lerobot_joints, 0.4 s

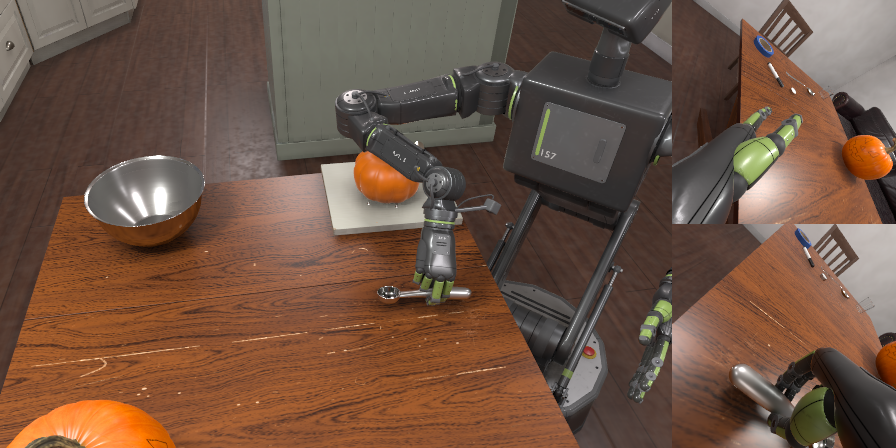R joints 82 47 -90 120 52 -64 43, 464 -109 39, 7 -11 -99, 82 58 0, 18, tips 15 28 124, 24 61 126, 6 61 125, -10 40 62, -21 39 55. L joints 21 66 -23 134 29 -47 145, 491 198 176, 56 -81 -16, -75 -58 33, 49, tips 69 -88 86, 34 -146 93, 6 -157 98, -22 -146 96, -50 -124 81. Torso joints 282. Camera 1224 196 904, -62 -44 -65, -59 81 0
{"right_j1.pos": 82.4, "right_j2.pos": 46.6, "right_j3.pos": -90.0, "right_j4.pos": 120.0, "right_j5.pos": 52.3, "right_j6.pos": -64.3, "right_j7.pos": 43.4, "right_grip.pos": 19, "right_thumb_x.pos": 14.8, "right_thumb_y.pos": 27.8, "right_thumb_z.pos": 124.2, "right_index_x.pos": 23.8, "right_index_y.pos": 60.9, "right_index_z.pos": 125.7, "right_middle_x.pos": 5.6, "right_middle_y.pos": 61.1, "right_middle_z.pos": 124.8, "right_ring_x.pos": -9.6, "right_ring_y.pos": 39.8, "right_ring_z.pos": 61.6, "right_little_x.pos": -20.6, "right_little_y.pos": 39.2, "right_little_z.pos": 55.4, "left_j1.pos": 20.8, "left_j2.pos": 65.8, "left_j3.pos": -23.2, "left_j4.pos": 134.5, "left_j5.pos": 29.0, "left_j6.pos": -47.0, "left_j7.pos": 145.3, "left_grip.pos": 51, "left_thumb_x.pos": 68.8, "left_thumb_y.pos": -87.8, "left_thumb_z.pos": 86.4, "left_index_x.pos": 34.2, "left_index_y.pos": -146.3, "left_index_z.pos": 92.6, "left_middle_x.pos": 5.7, "left_middle_y.pos": -156.7, "left_middle_z.pos": 98.2, "left_ring_x.pos": -22.4, "left_ring_y.pos": -146.0, "left_ring_z.pos": 96.1, "left_little_x.pos": -49.6, "left_little_y.pos": -123.6, "left_little_z.pos": 81.5, "t1.pos": 282.3}

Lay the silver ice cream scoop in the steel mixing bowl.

{"right_j1.pos": 87.5, "right_j2.pos": 47.3, "right_j3.pos": -87.6, "right_j4.pos": 121.6, "right_j5.pos": 56.8, "right_j6.pos": -68.7, "right_j7.pos": 46.0, "right_grip.pos": 3, "right_thumb_x.pos": 17.0, "right_thumb_y.pos": 49.0, "right_thumb_z.pos": 117.6, "right_index_x.pos": 21.7, "right_index_y.pos": 48.1, "right_index_z.pos": 121.5, "right_middle_x.pos": 5.5, "right_middle_y.pos": 51.2, "right_middle_z.pos": 120.8, "right_ring_x.pos": -9.7, "right_ring_y.pos": 39.8, "right_ring_z.pos": 58.7, "right_little_x.pos": -20.6, "right_little_y.pos": 39.2, "right_little_z.pos": 53.1, "left_j1.pos": 21.0, "left_j2.pos": 65.9, "left_j3.pos": -23.2, "left_j4.pos": 134.5, "left_j5.pos": 29.2, "left_j6.pos": -47.1, "left_j7.pos": 145.3, "left_grip.pos": 50, "left_thumb_x.pos": 68.9, "left_thumb_y.pos": -87.8, "left_thumb_z.pos": 86.3, "left_index_x.pos": 34.2, "left_index_y.pos": -146.3, "left_index_z.pos": 92.6, "left_middle_x.pos": 5.8, "left_middle_y.pos": -157.3, "left_middle_z.pos": 97.3, "left_ring_x.pos": -22.5, "left_ring_y.pos": -147.9, "left_ring_z.pos": 93.3, "left_little_x.pos": -49.7, "left_little_y.pos": -123.6, "left_little_z.pos": 81.4, "t1.pos": 281.5}
